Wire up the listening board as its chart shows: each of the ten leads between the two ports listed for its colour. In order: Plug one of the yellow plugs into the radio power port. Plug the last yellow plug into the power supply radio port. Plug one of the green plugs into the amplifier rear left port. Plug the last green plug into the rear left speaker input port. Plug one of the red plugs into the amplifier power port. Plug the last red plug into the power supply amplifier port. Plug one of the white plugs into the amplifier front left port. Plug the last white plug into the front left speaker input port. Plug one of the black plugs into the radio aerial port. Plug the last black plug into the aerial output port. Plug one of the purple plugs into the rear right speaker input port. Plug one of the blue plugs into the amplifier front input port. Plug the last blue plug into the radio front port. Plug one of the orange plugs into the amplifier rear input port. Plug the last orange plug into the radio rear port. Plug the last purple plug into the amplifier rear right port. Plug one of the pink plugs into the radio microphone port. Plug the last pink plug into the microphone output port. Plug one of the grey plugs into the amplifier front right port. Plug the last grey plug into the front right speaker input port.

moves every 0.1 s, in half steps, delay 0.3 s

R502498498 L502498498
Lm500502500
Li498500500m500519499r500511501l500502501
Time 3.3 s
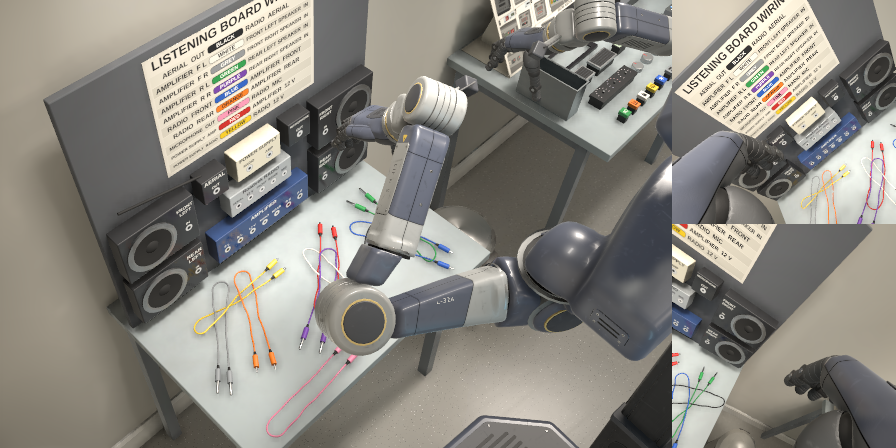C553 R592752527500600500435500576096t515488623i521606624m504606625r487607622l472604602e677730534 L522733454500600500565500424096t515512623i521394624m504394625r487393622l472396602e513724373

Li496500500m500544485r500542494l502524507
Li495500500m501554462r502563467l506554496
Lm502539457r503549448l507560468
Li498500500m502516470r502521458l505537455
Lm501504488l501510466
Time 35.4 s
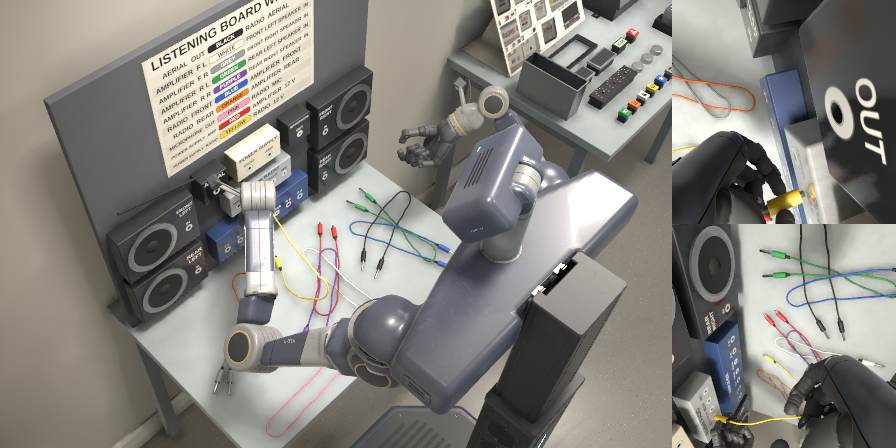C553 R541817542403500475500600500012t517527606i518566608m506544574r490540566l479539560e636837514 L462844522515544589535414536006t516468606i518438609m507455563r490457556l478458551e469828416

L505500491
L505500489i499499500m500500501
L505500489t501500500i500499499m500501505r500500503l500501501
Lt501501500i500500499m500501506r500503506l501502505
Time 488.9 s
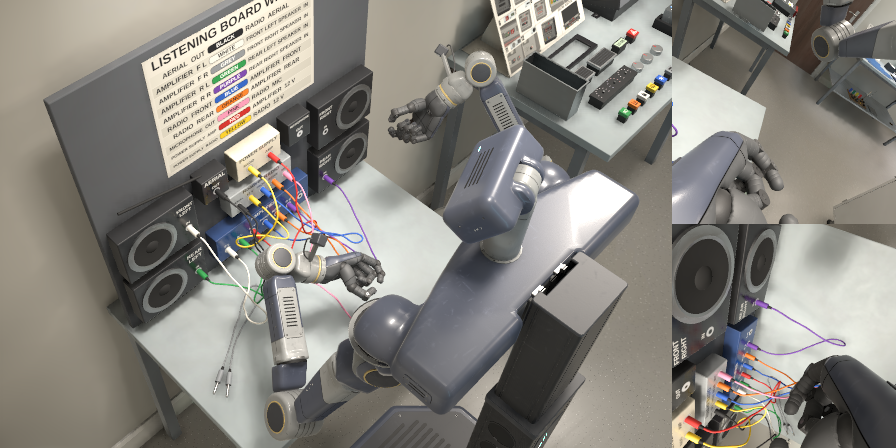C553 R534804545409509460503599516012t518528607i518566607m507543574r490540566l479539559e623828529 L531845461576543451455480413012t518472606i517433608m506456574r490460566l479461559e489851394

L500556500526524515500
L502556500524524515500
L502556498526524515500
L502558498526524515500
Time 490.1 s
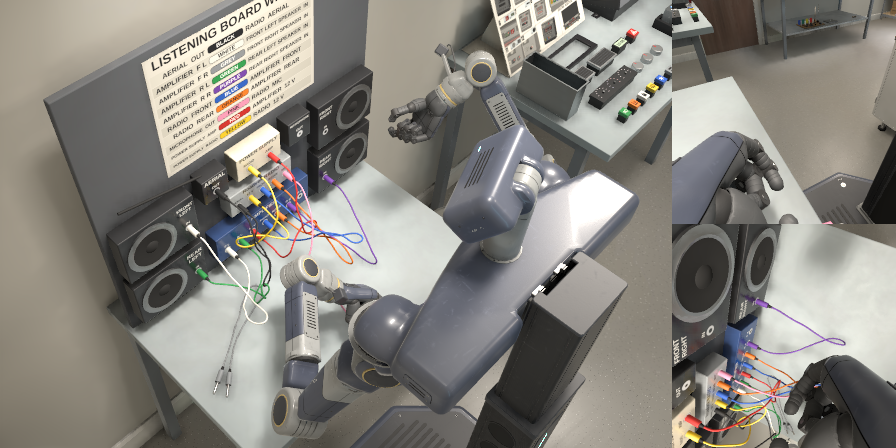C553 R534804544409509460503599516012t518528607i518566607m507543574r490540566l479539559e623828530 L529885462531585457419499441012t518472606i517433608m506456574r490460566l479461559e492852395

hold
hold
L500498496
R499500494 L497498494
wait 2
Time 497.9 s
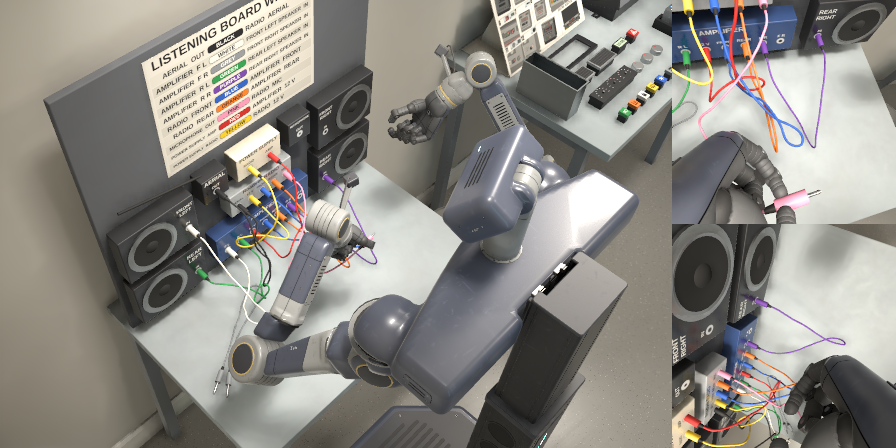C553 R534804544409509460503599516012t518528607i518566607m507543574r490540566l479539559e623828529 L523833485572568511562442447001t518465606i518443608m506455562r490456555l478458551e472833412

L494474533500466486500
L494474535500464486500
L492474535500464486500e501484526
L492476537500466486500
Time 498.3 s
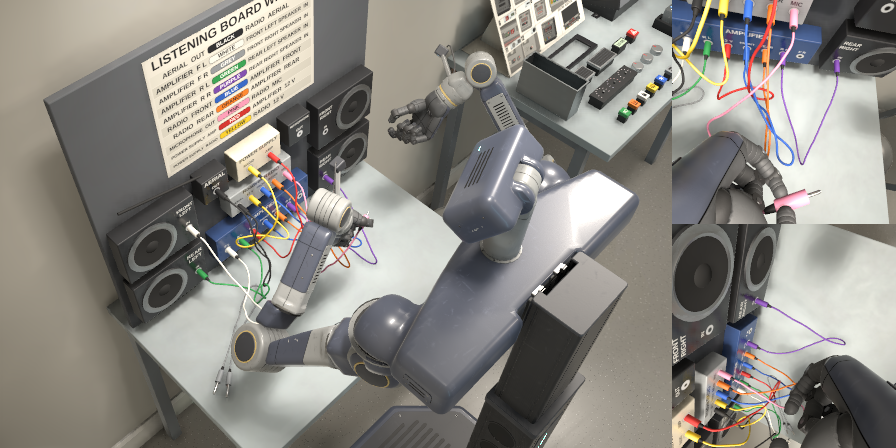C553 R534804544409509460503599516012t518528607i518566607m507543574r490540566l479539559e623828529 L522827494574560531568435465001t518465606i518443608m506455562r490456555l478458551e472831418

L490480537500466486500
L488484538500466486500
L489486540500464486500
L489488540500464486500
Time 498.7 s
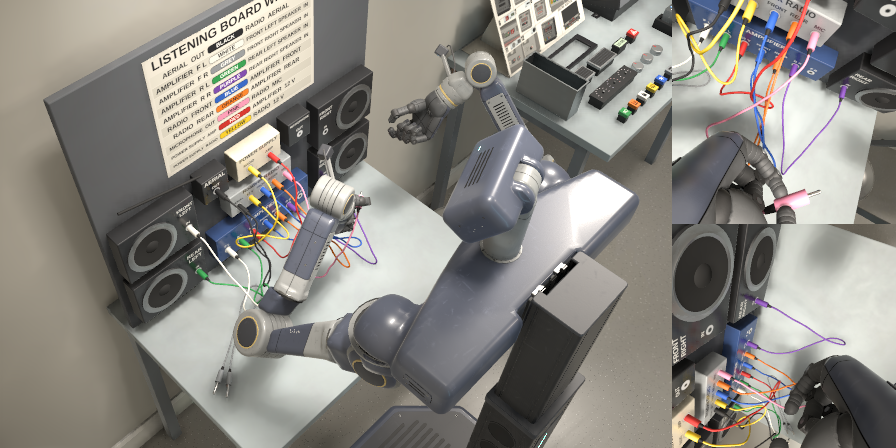C553 R534804544409509460503599516012t518528607i518566607m507543574r490540566l479539559e623828529 L520821503569553550567428483001t518465606i518443608m506455562r490456555l478458551e473828424

L487490540502466486500
L487494540502466486500
L485496540500464486500
L482496538501464488500
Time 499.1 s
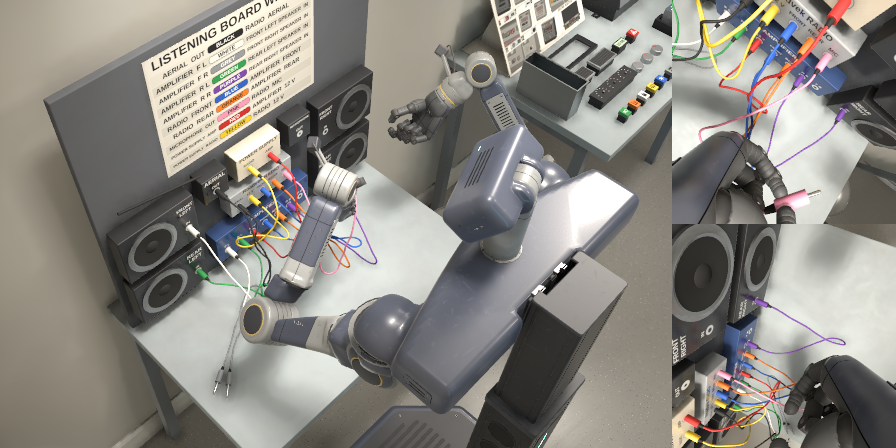C553 R534804544409509460503599516012t518528607i518566607m507543574r490540566l479539559e623828529 L517819513558546567561421501001t518465606i518443608m506455562r490456555l478458551e476827430

L482498538501466488500
L480500539500466486500
L478500537500464486500
L476500535500464486500
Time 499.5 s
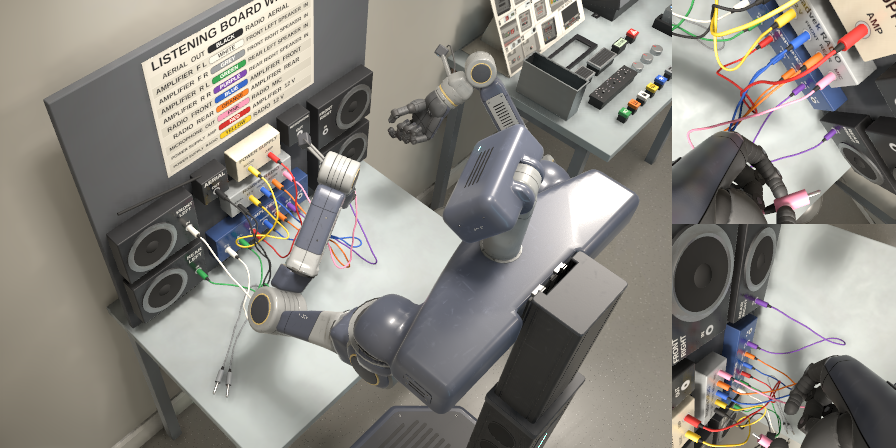C553 R534804544409509460503599516012t518528607i518566607m507543574r490540566l479539559e623828529 L513818523543540581551415515001t518465606i518443608m506455562r490456555l478458551e479826436

L474500537500466486500e527502525
L465504542501472488500e529502525
L457508547501480492500t501491496e519494522
L451508546502488496500
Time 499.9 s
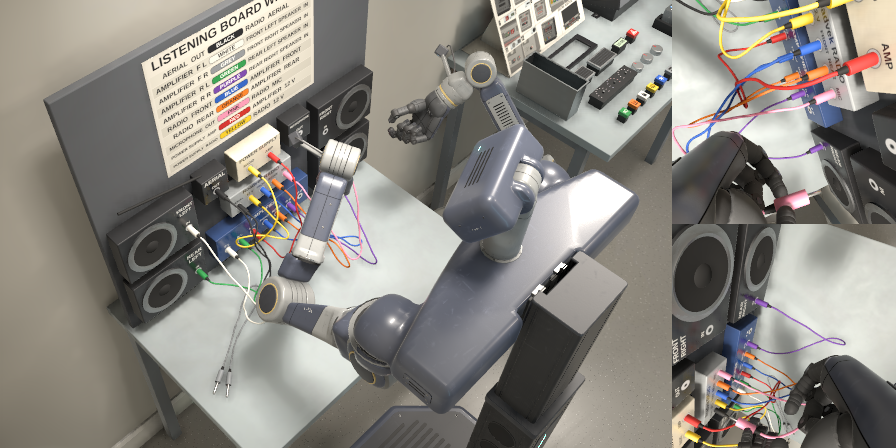C553 R534804544409509460503599516012t518528607i518566607m507543574r490540566l479539559e623828529 L506818534522536591533410528001t518465606i518443608m506455562r490456555l478458551e484825442

L456508539t501489494i502511493
L474502521t502487493i503513492
L492498503t502486492i503514491
L500498496t502487493i503513492
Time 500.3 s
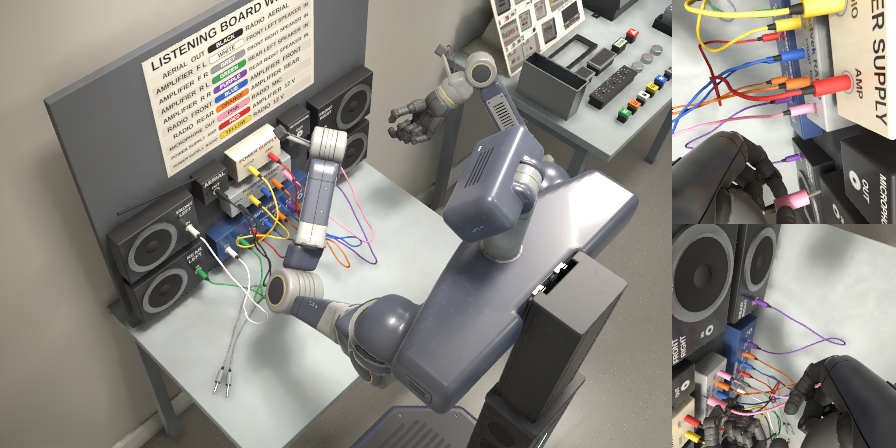C553 R534804544409509460503599516012t518528607i518566607m507543574r490540566l479539559e623828529 L497820543515536592526409531001t518465606i518443608m506455562r490456555l478458551e487824445

Lt501491496i502509495
Lt501492496
hold
hold
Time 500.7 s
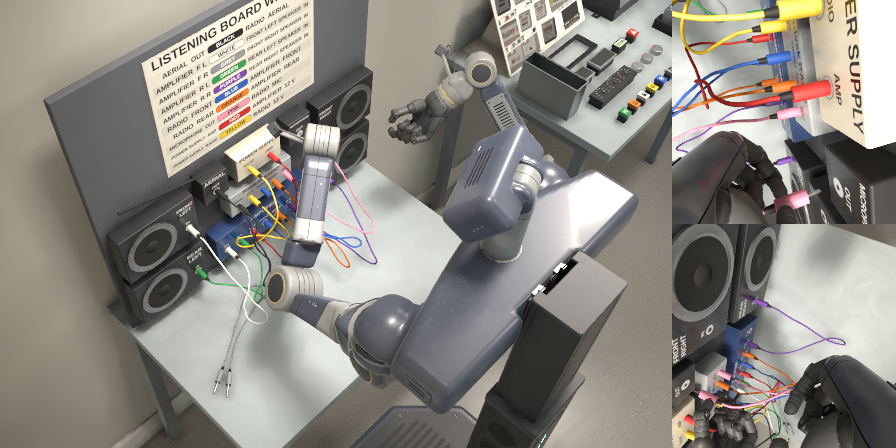C553 R534804544409509460503599516012t518528607i518566607m507543574r490540566l479539559e623828529 L495820545515535592527409531001t518465606i518443608m506455562r490456555l478458551e487822446

hold
hold
hold
hold
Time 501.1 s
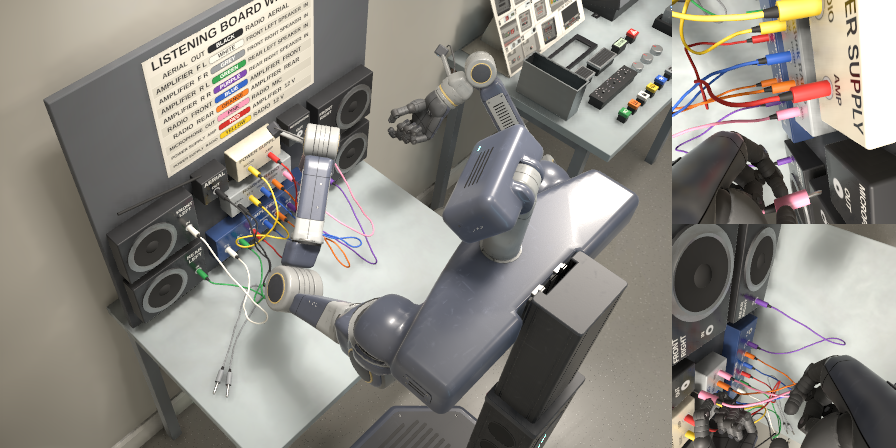C553 R534804544409509460503599516012t518528607i518566607m507543574r490540566l479539559e623828529 L495820545515535592527409531001t518465606i519443608m506455562r490456555l478458551e487822446

hold
hold
hold
hold
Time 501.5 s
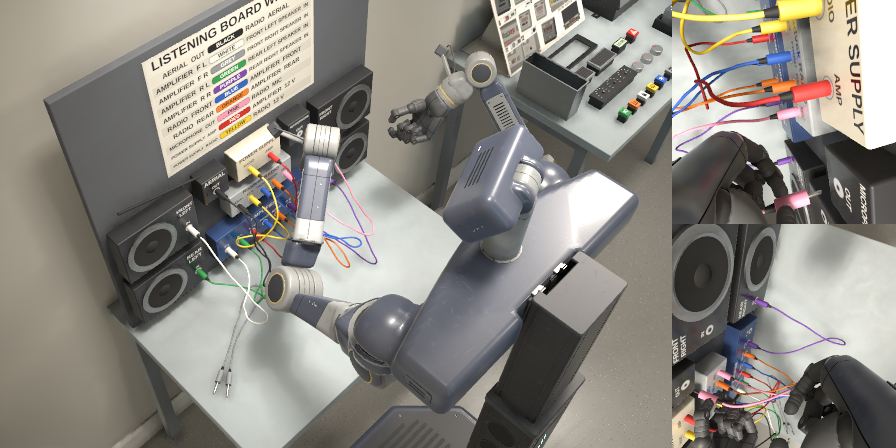C553 R534804544409509460503599516012t518528607i518566607m507543574r490540566l479539559e623828529 L495820545515535592527409531001t518465606i519443608m506455562r490456555l478458551e487822446

hold
L494498501496512497500
L489496505491522493500
L487494506495518495500
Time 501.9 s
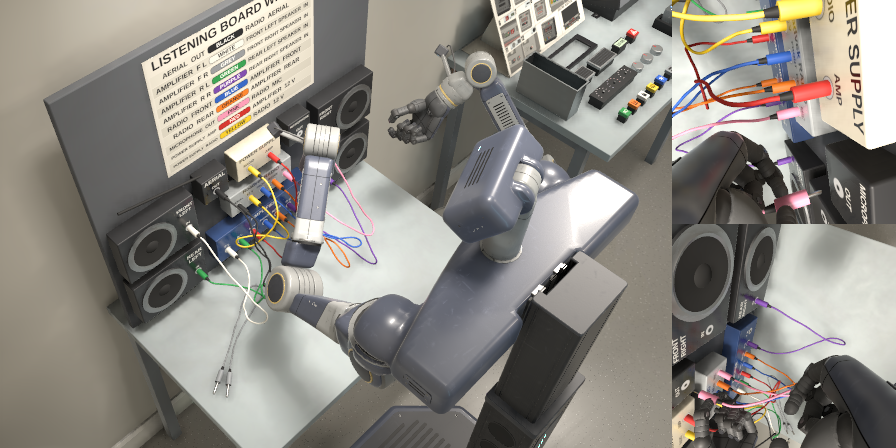C553 R534804544409509460503599516012t518528607i518566607m507543574r490540566l479539559e623828529 L495820545515535592527409531001t518465606i519443608m506455562r490456555l478458551e487822446

L491496505
L491498507
L491498507
L491498505
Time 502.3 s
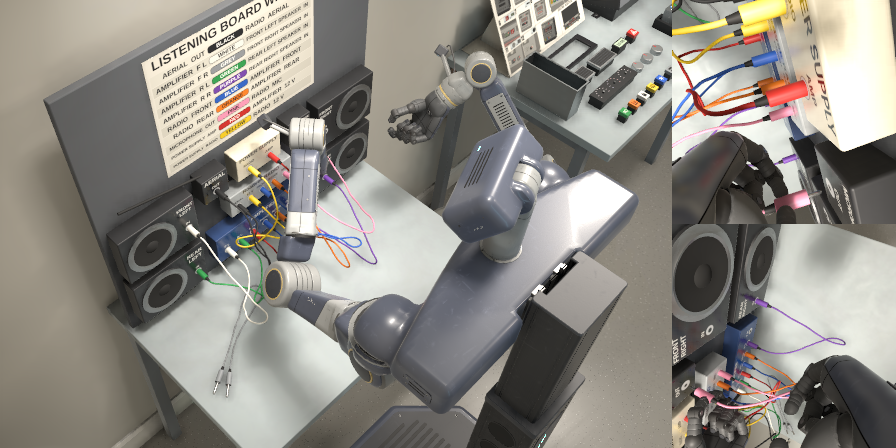C553 R534804544409509460503599516012t518528607i518566607m507543574r490540566l479539559e623828529 L493820547526538589527409531001t518465606i519443608m506455562r490456555l478458551e486819447

L491496505
L489496507t501491496
L487494510t502489494i502511493
L487494510t502488493i502513492
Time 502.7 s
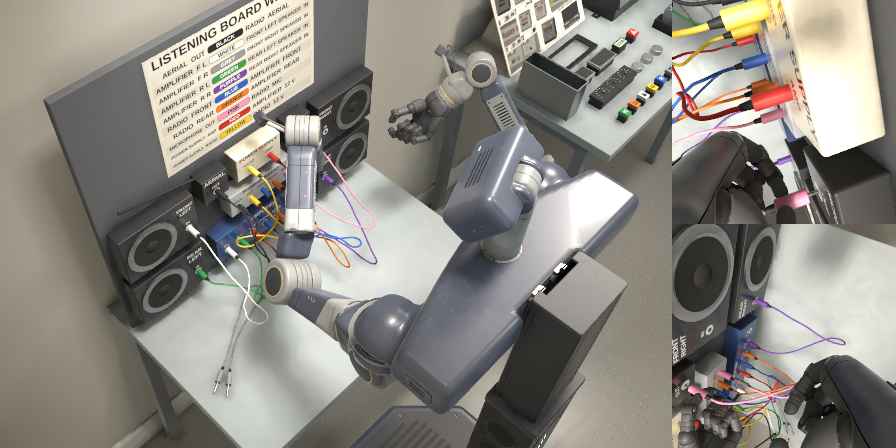C553 R534804544409509460503599516012t518528607i518566607m507543574r490540566l479539559e624828529 L491820549527538589527409531001t518465606i519443608m506455562r490456555l478458551e486818448

L485494510t503486493i502515491
L483494510t504485492i502517489
L483494510t505484491i503518487
L485494510i504518488
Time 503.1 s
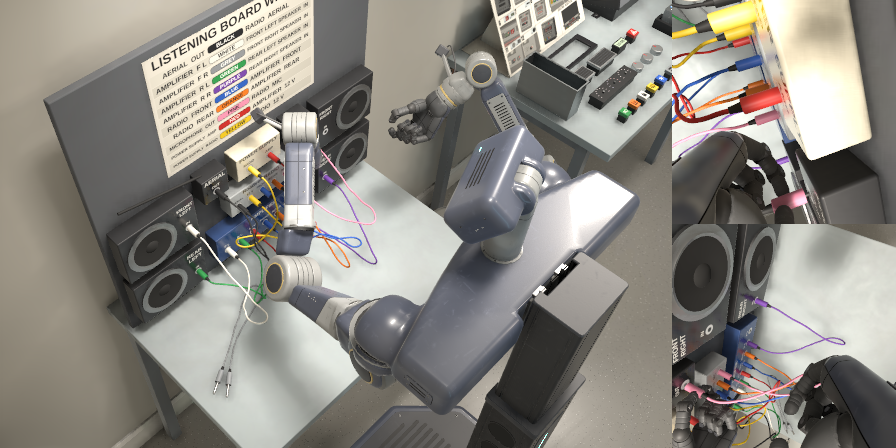C553 R534804544409509460503599516012t518528607i518566607m507543574r490540566l479539559e623828529 L490820550527538588527409531000t516464605i520442609m506455562r490456555l478458551e486816449

hold
hold
hold
hold
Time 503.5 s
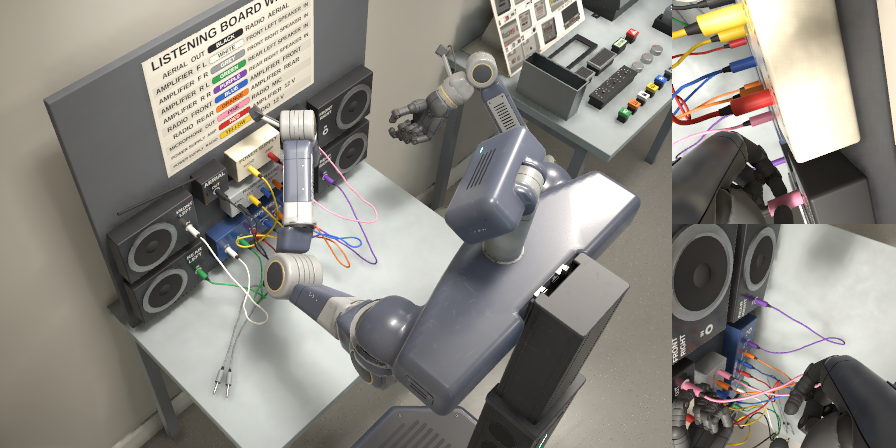C553 R534804544409509460503599516012t518528607i518566607m507543574r490540566l479539559e623828530 L489819551527538588527409531000t516464605i518442608m506455562r490456555l478458551e486815450

hold
L494496499
L498496496
L501498494
L503498492
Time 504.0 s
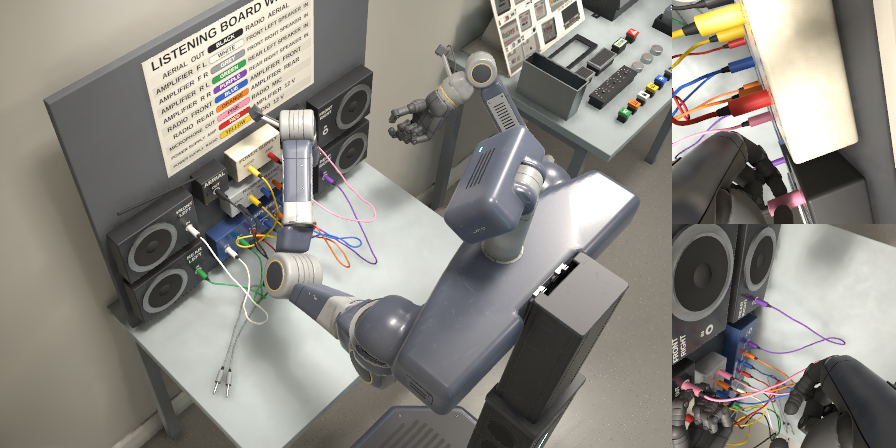C553 R534804544409509460503599516012t518528607i518566607m507543574r490540566l479539559e623828530 L489819551527538588527409531000t516464605i518442608m506455562r490456555l478458551e486815450

L503498492
Lt504485492i504516490
Lt504483490i504517488
L501498494
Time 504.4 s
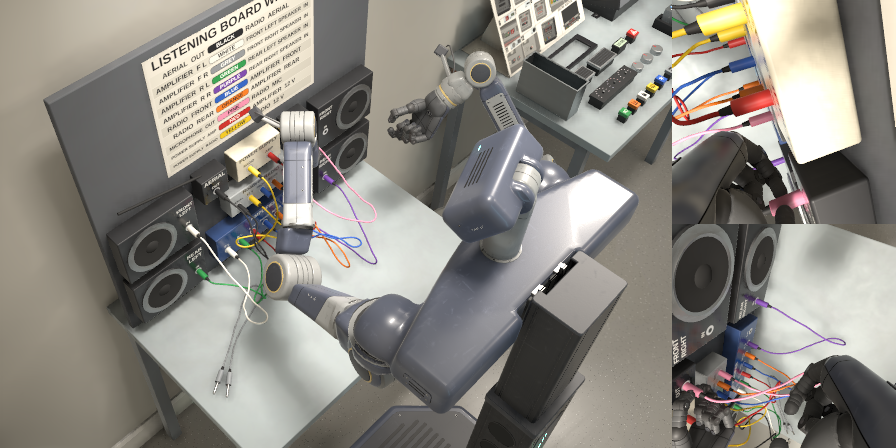C553 R534804544409509460503599516012t518528607i518566607m507543574r490540566l479539559e623828530 L489820551526538589527409531000t517464606i518443608m506455562r490456555l478458551e486816449

Lt503487493i503513491
Lt501495498i501505498
Lt500501500i500499500
Lt500502500i500498500
Lt500504500i500497500
Lt500504500i499496500
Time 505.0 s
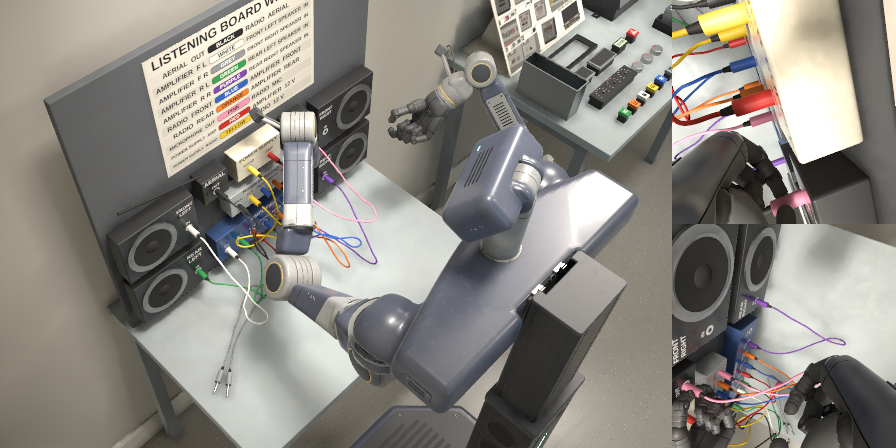C553 R534804544409509460503599516012t518528607i518566607m507543574r490540566l479539559e624828529 L489820551526538589527409531001t518465606i518443609m506455562r490456555l478458551e486816449

Lt500506500i499492499m500501505r500502504l500502504
Li499494499m500501506r500504505l500501503
Lm500500506r500501504l501502506
Lm500500506r500502504l500500503
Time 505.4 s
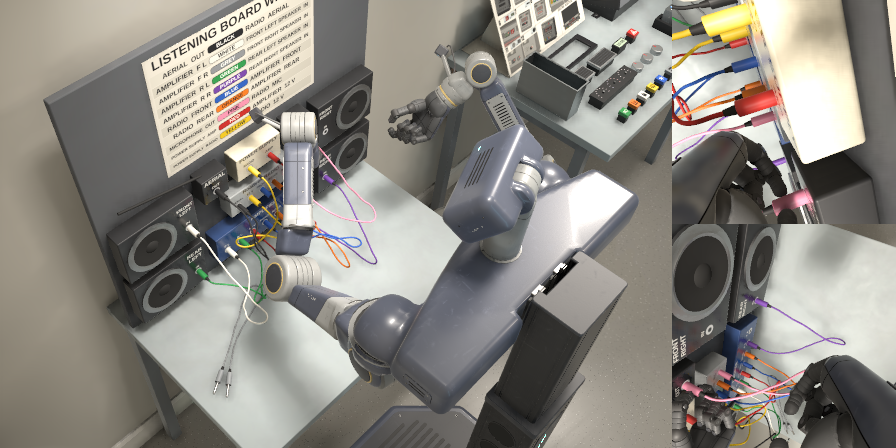C553 R534804544409509460503599516012t518528607i518566607m507543574r490540566l479539559e624828529 L489819551526538589527409531006t518469606i518439609m506455562r490456555l478458551e486816449

Lm500500506r500502503l500500503
Lt499500500r500501503l500500502
R503498492 L500496496r500500502
R520502467504496502500e533500486 L503488488
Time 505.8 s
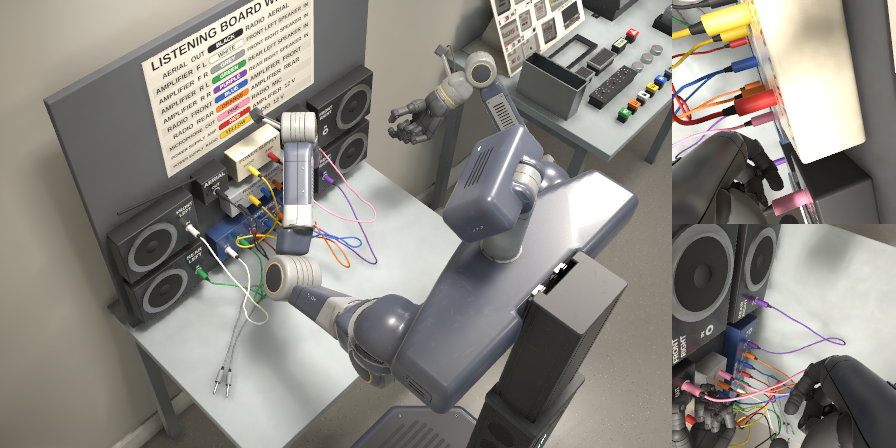C553 R534804544409509460503599516012t518528607i518566607m507543574r490540566l479539559e623828529 L489820551526538589527409531013t518473606i517433608m506456570r490459561l478460556e486816449

R535510439510490503500e547512468 L505478477r500500502l501500501
R535514421519482506500e535526459 L510468463
R524518417525476509500e535524459 L510462448r500499501
R506524419527476509500e524524465 L504466429l500501501e477510475
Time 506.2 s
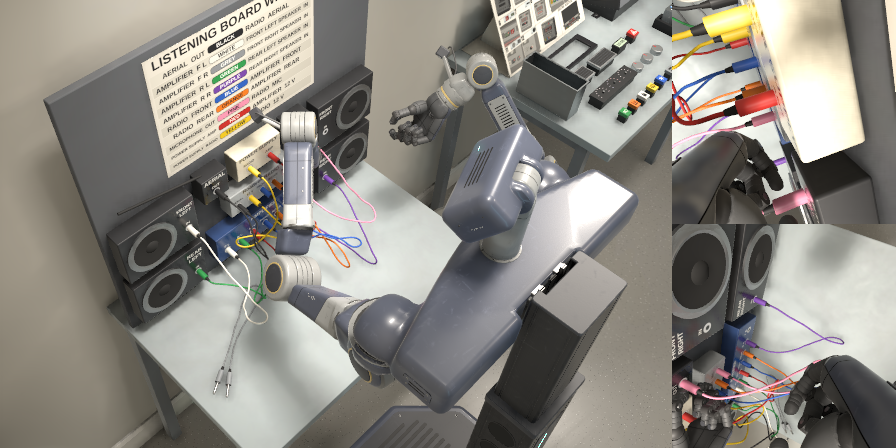C553 R536804542409509459503599517012t518528607i518566607m507543574r490540566l479539559e626828528 L489819550526538589527409531013t517473606i517433608m506456574r490461564l478460558e486816449

R490528421527476509500e502532469 L497476412e473520463
R477530422527474509500e487534475 L490488402500502498500e478534452
R467530423527476509500 L488498399502502496500e481544446
R459530428529476507500 L486508399505504495500
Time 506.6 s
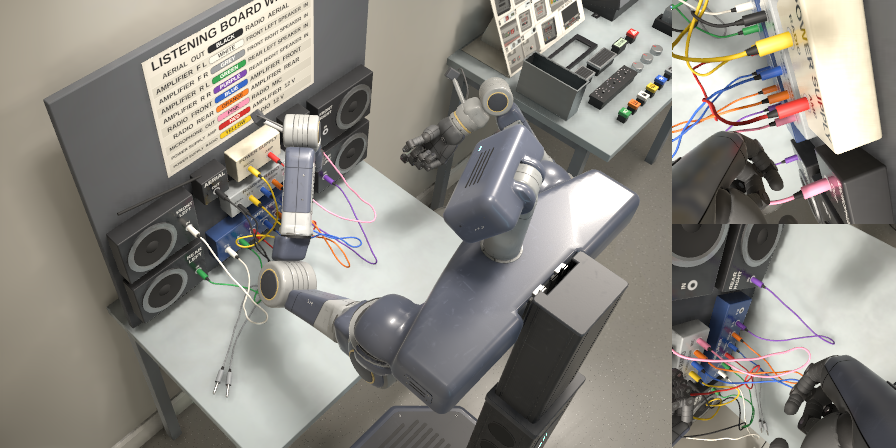C553 R541809524416512447493594533012t518528607i518566607m507543574r490540566l479539559e634834519 L491812539526538589527409531013t517473606i517433608m506456574r490460566l479461559e482818445

R456530433529476509500 L484516399507504495500
R452530435527476509500 L482520401507504493500
R448530438527476509500 L482522401507506493500
R448530438527476509500 L480522402507506493500e509550422
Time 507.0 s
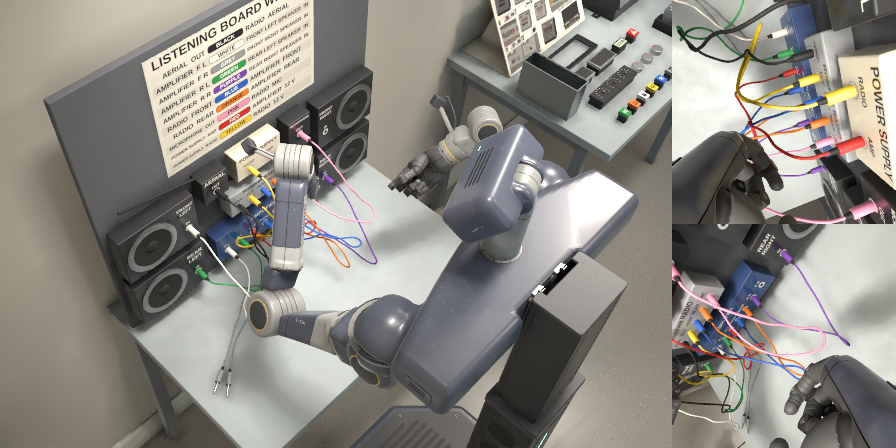C553 R534817506427521435477583551012t518528607i518566607m507543574r490540566l479539559e628842514 L488811515528534590525407527013t517473606i517433608m506456574r490460566l478461560e478830430

R448530438527476507500 L480522402507506493500e501540409
R448530438527478507500e455508507 L480522402507506493500e498530396
R448530440527478509500e453508508 L480522402507504493500e505526389
R448530440527476509500e453502514 L482522401507504493500e515522389
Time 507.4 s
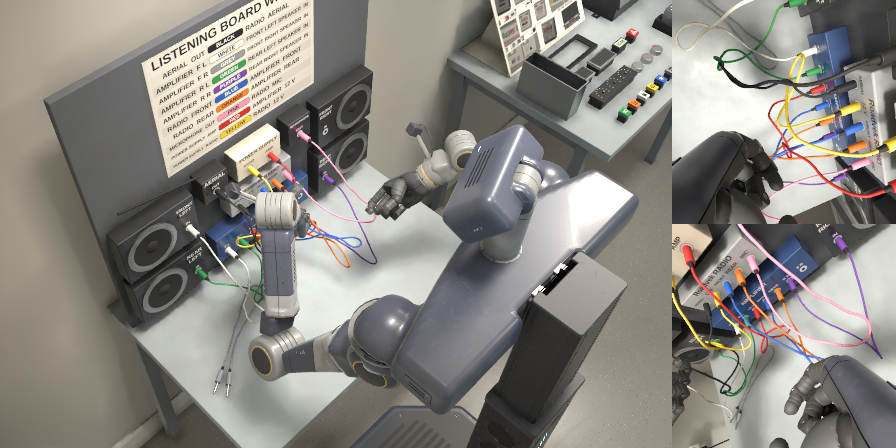C553 R524823494437529428463571560012t518528607i518566607m507543574r490540566l479539559e622845514 L485815497532528590522405522013t517473606i517433608m506456574r490460566l478461560e480839418

R448530440527476509500e450496518 L482524403507506493500e527520392
R448532440527478509500e448494516 L479524406507506493500e536514397
R448532440527478509500e443492515 L473522409507506493500e539508405
R449534442527478509500e441490513 L460522416507506493500e534498413
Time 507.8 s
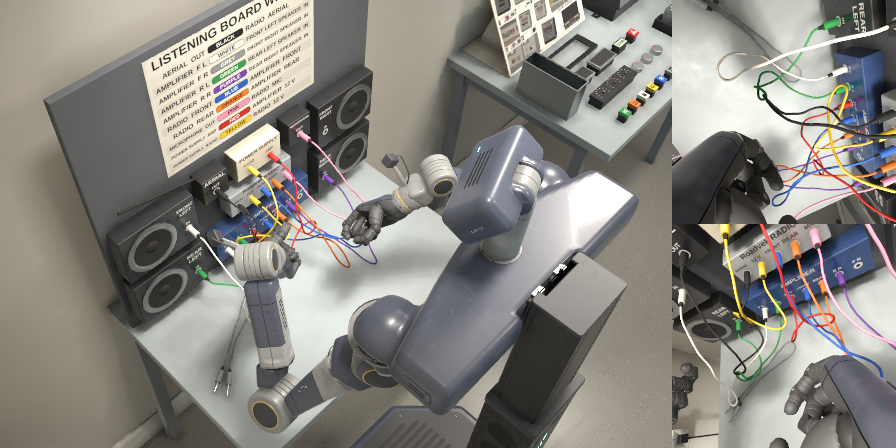C553 R513830480449540424447555565012t518528607i518566607m507543574r490540566l479539559e612846516 L481820475536521591518403516013t517473606i517433608m506456574r490460566l478461560e482846394

R451536443527476509500e439490511 L445524430507506493500e519486421
R451538443527476509500e436490508 L428520470507504493500e485466439
R451540443527478511500e436488502 L417512512505504493500e457460477
R451542445527478511500e437486497 L422506542505504495500e445464513
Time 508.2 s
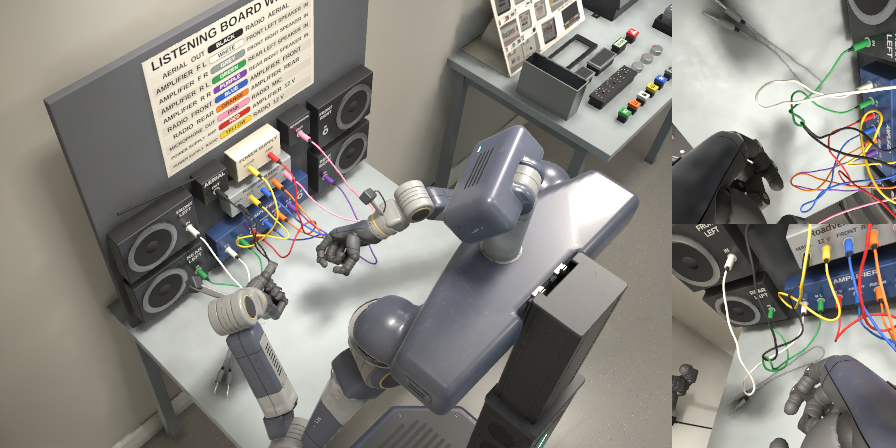C553 R502838467459553426432537564012t518528607i518566607m507543574r490540566l479539559e600844519 L474825456540514590513401509013t517473606i517433608m506456574r490460566l478461560e491848373

R453542447527478509500e435486494 L438502552505504495500e451472526
R455544447527478509500e434486490 L466498536
R455546447527478509500e436484488
R457548447527476509500e438484483
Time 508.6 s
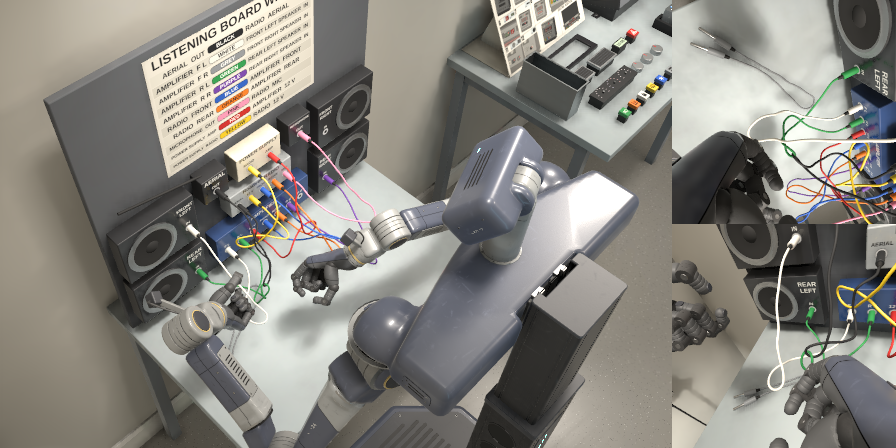C553 R491848454468566431419519556012t518528607i518566607m507543574r490540566l479539559e585841520 L458828455545507589508400504013t517473606i517433608m506456574r490460566l478461560e484841367

R456548449525476511500e439484479
R454550453525478511500e441484475
R453554457527478509500e440482471
R451556464527478509500e444480468
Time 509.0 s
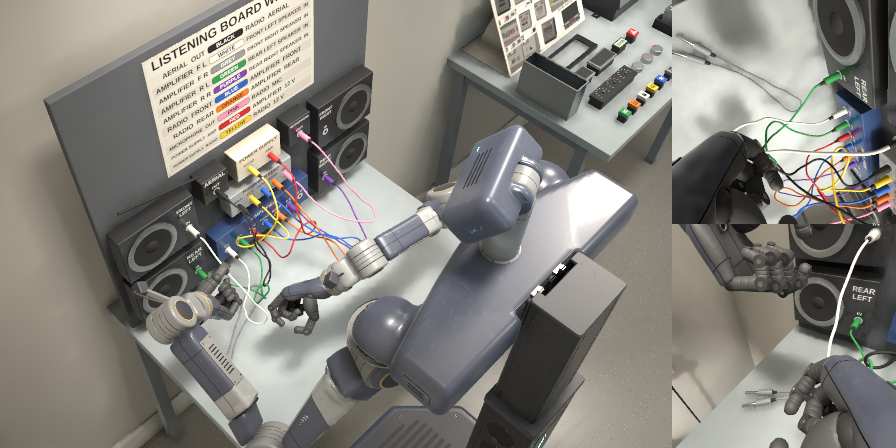C553 R482858442476577441409503542012t518528607i518566607m507543574r490540566l479539559e571838517 L453828460545505589507400502013t517473606i517433608m506456574r490460566l478461560e480839369

R450558472525478509500e448478468
R444562485523482509500e454480467
R441566499519486508500e459486465
R446562517511492505500e473490473
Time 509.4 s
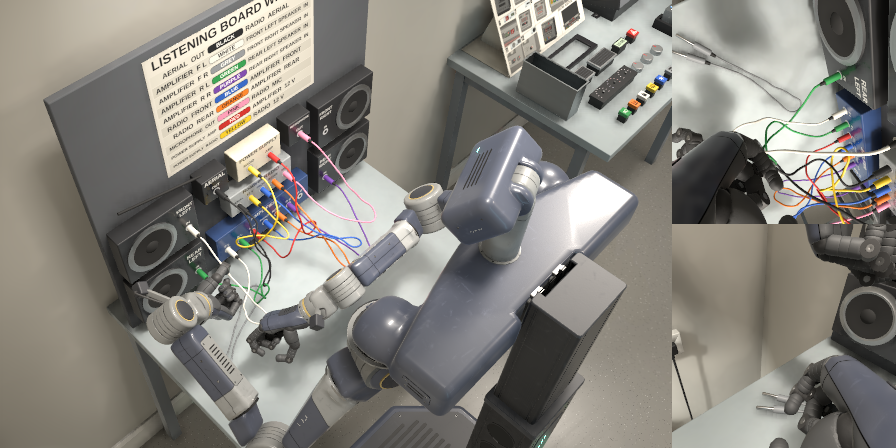C553 R470873431480587456403489521012t518528607i518566607m507543574r490540566l479539559e555833509 L453828460545505589507400502013t517473606i517433608m506456574r490460566l478461560e480839369

R453550530 L502500502502500502500
R471528526
L504498500500500500500
hold
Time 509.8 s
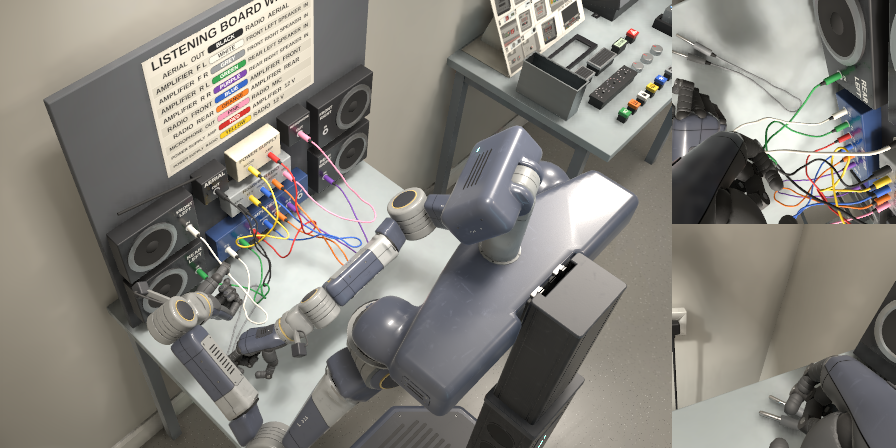C553 R460885431481591464402483509012t518528607i518566607m507543574r490540566l479539559e549830504 L453828460545505589507400502013t517473606i517433608m506456574r490460566l478461560e480839369

hold
hold
hold
L504498502
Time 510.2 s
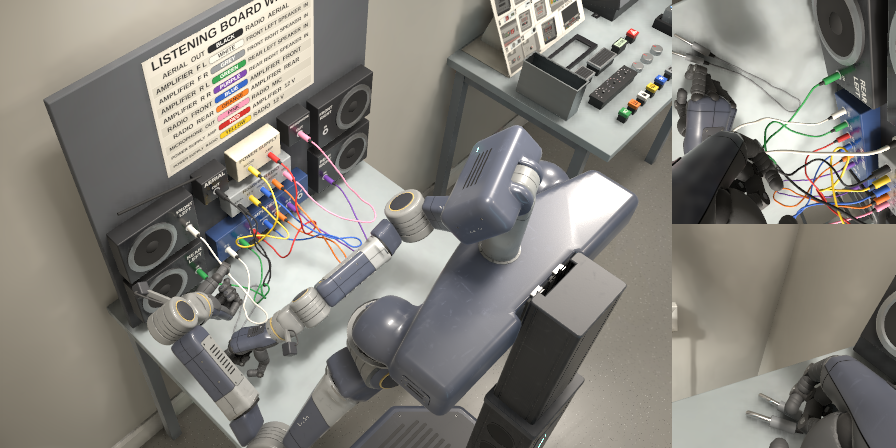C553 R456889434480591464402483510012t518528607i518566607m507543574r490540566l479539559e548830502 L453828460545505589507400502013t517473606i517433608m506456574r490460566l478461560e481839369

R502500504
L504498502
L504498502
hold
hold
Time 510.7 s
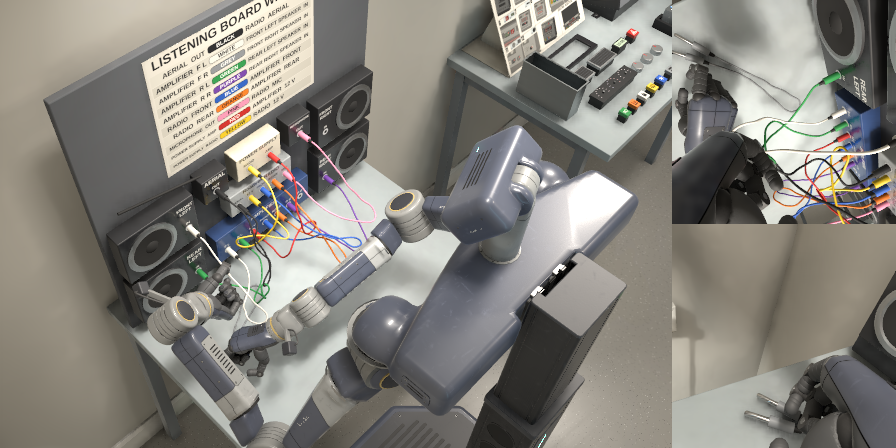C553 R456889434480591464402483510012t518528607i518566607m507543574r490540566l479539559e549830502 L453828460545505589507400502013t517473606i517433608m506456574r490460566l478461560e481839369

R490514503492490503500
R479528509487482506500
R477530511485482506500
R481524508487484506500
R487518510
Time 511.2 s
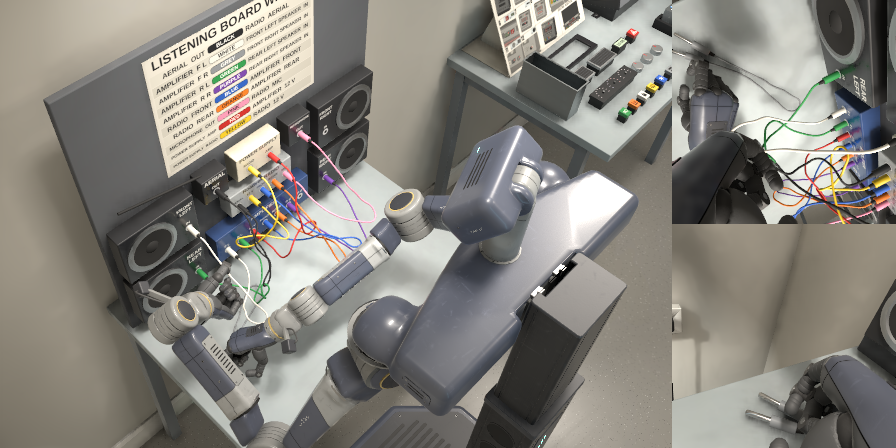C553 R454892435481590460402482506012t518528607i518566607m507543574r490540566l479539559e548830503 L453828460545505589507400502013t517473606i517433608m506456574r490460566l478461560e481839369

R493514507498498502500
R502512500
R504510500
R510508499
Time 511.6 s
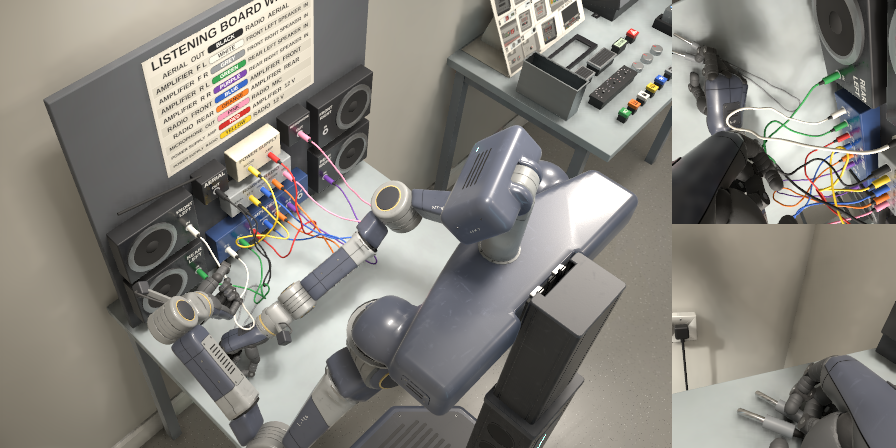C553 R450897436483586452402479499012t518528607i518566607m507543574r490540566l479539559e540820500 L453828460545505589507400502013t517473606i517433608m506456574r490460566l478461560e481839369

R514502498
R518500500
R520500500500500500500t499499500
R520500496497500494500
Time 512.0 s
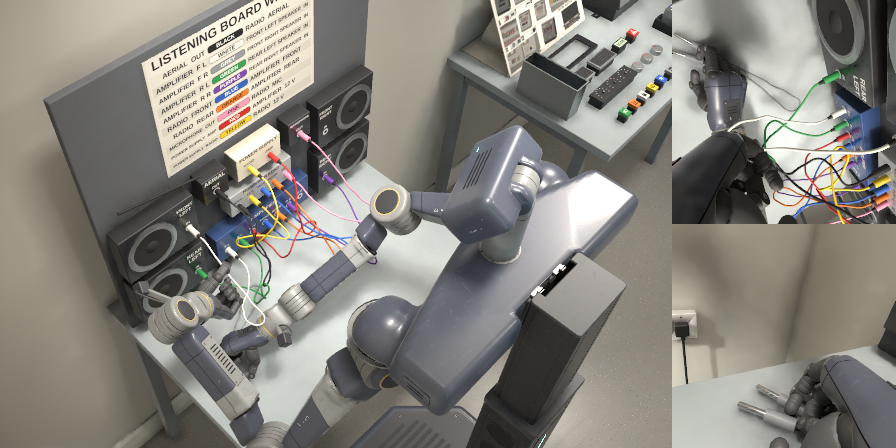C553 R451899436483586451402479498011t518529606i518566607m507543574r490540566l479539559e541821499 L453828460545505589507400502013t517473606i517433608m506456574r490460566l478461560e481839369

R516502498497500488500t499498500
R514502498498498486500
R512500503499500488500
R508498503
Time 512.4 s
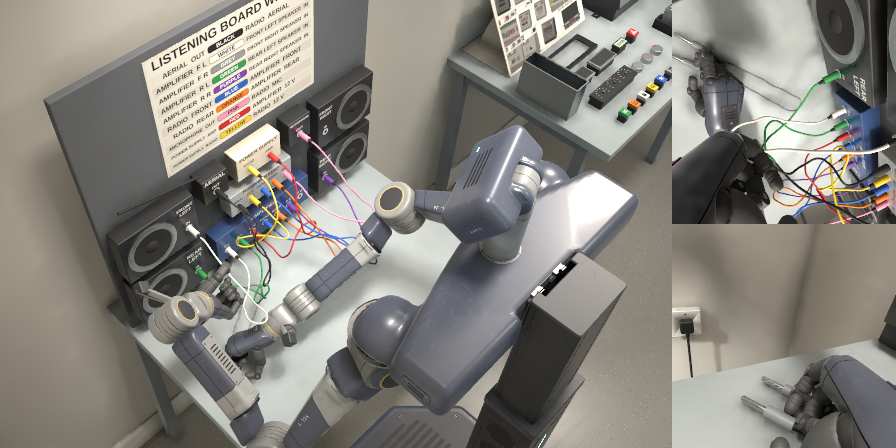C553 R454899436485586450402482499011t517528606i518566607m507543574r490540566l479539559e542822501 L453828460545505589507400502013t517473606i517433608m506456574r490460566l478461560e481839369

R506498501500500498500
hold
hold
Rt500501500
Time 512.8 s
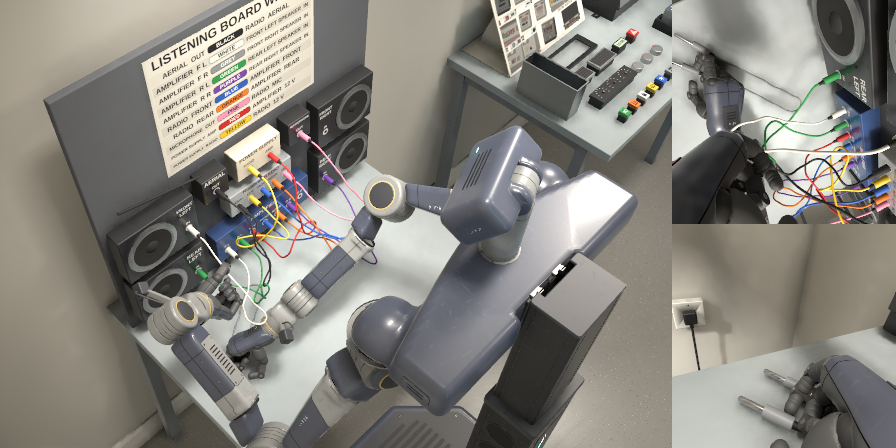C553 R456900436491586450401489499013t517527606i518566607m507543574r490540566l479539559e536812499 L453828460545505589507400502013t517473606i517433608m506456574r490460566l478461560e481839369

hold
R504498500
hold
hold
R503500494500506498500t500505500i500495500
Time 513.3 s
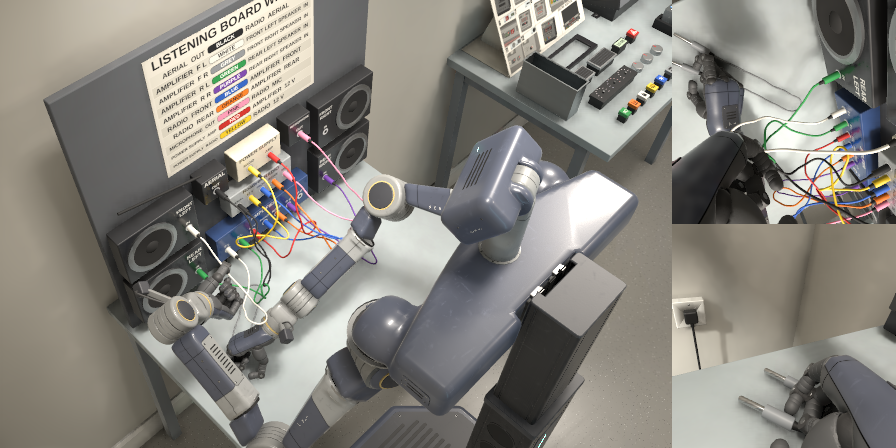C553 R456900436492586450401489499012t517528606i518566607m507543574r490540566l479539559e535811498 L453828460545505589507400502013t517473606i517433608m506456574r490460566l478461560e481839369

R501502494500512496500
R502502498500510498500i500495500
Ri500495500
Rt500501500i501495500
Rt500502500i501495500
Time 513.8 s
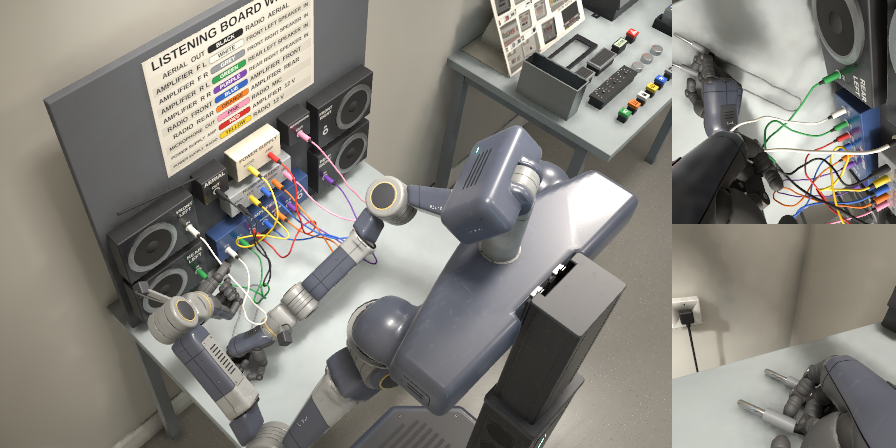C553 R455900435491586450400491503007t517531606i518563608m507543574r490540566l479539559e538815500 L453828460545505589507400502013t517473606i517433608m506456574r490460566l478461560e481839369

Rt500503500i500501500
R504498500t500502499i500497498m500500499
Rt501508495i502491494m500500497r500500498l500501498
Rt501514492i503485491r500500497l501500497
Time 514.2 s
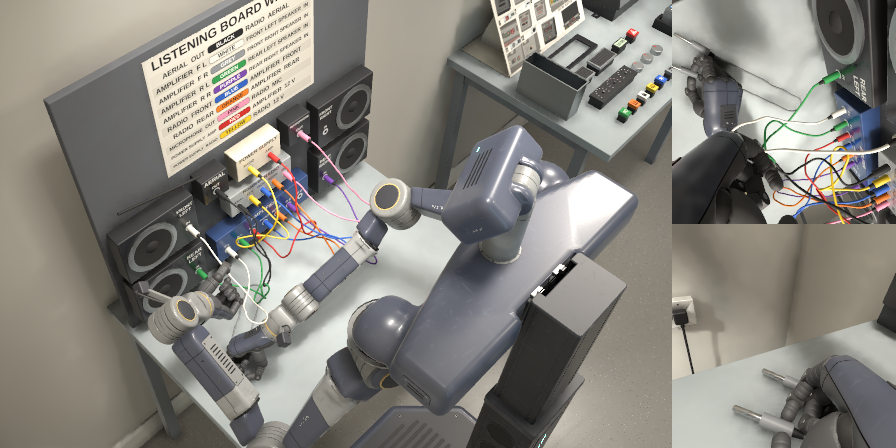C553 R455900435490586450400491505002t518533606i519558608m507543574r490540566l479539559e540818500 L453828460545505589507400502013t517473606i517433608m506456574r490460566l478461560e481839369

Rt501511495i502489494m500500497l501500497
Rt501506497i501493496m500500497r500500497l501501497
R504498498t501505497m500500497r500500497l501500498
Ri501494496m500500497r500500497l500500498
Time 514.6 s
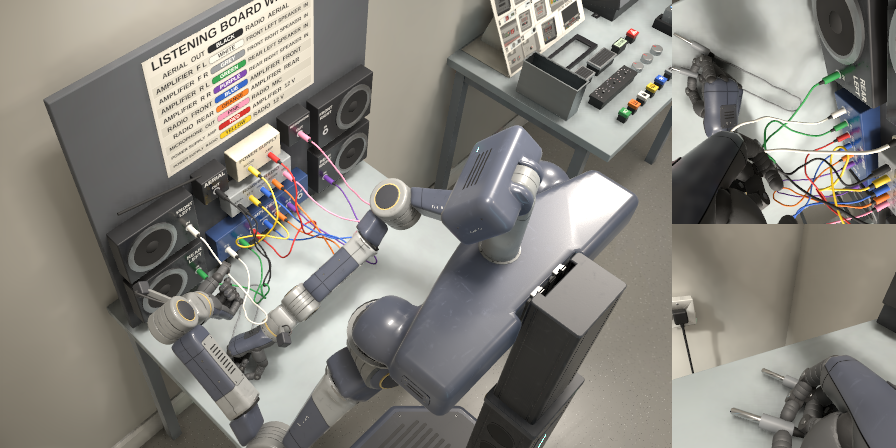C553 R455900436490586450400491505001t518535605i519557607m507543572r490540564l479539558e540818501 L453828460545505589507400502013t517473606i517433608m506456574r490460566l478461560e481839369

R504498498m500500497r500500497l500500498
hold
Rm500500497r499501498l500501498
hold
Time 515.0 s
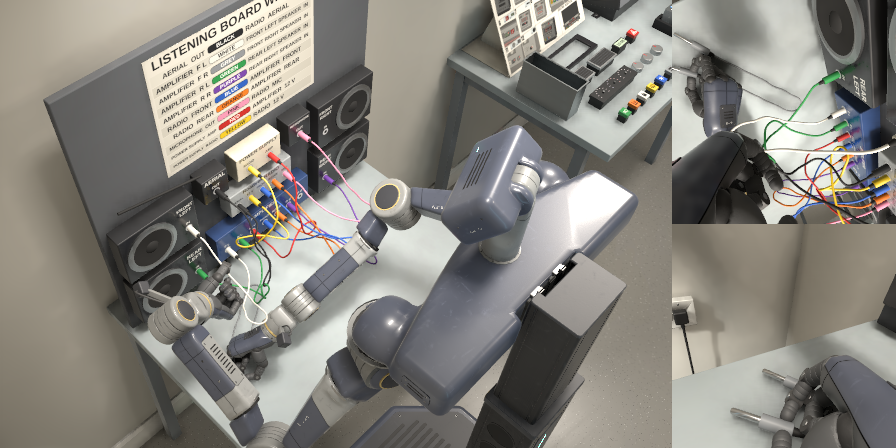C553 R455900435490586450401491505001t518535606i519557607m507543568r491540560l479540554e540818500 L453828460545505589507400502013t517473606i517433608m506456574r490460566l478461560e481839369

R511492495
R523482489m500501498r500501498l500501499
R541474489498504498500
R557468491496510497500
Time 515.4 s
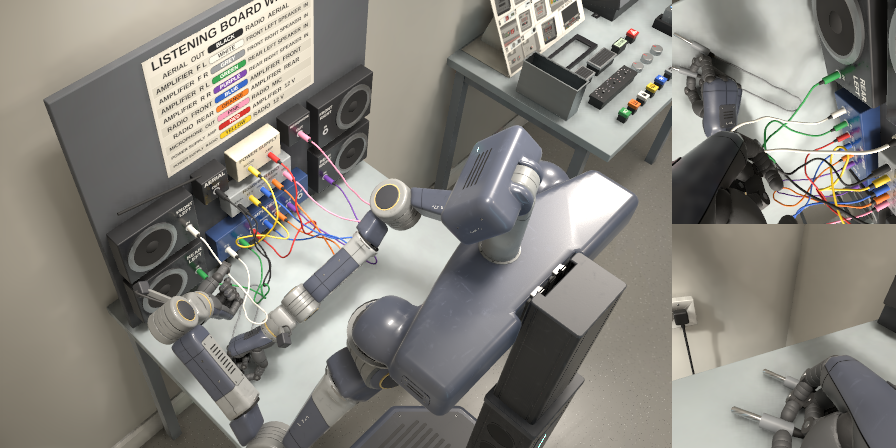C553 R456900435490586450400491505001t518535605i519557607m507543564r490541558l479541552e541820501 L453828460545505589507400502013t517473606i517433608m506456574r490460566l478461560e481839369

R574468499495518493500t500506497i501493496m500501500r500502499
R588470508493528491500t501508496i502491495
R595476519491532489500t501510495i502489494
R596482531490534487500t501511494i502488493e602554514
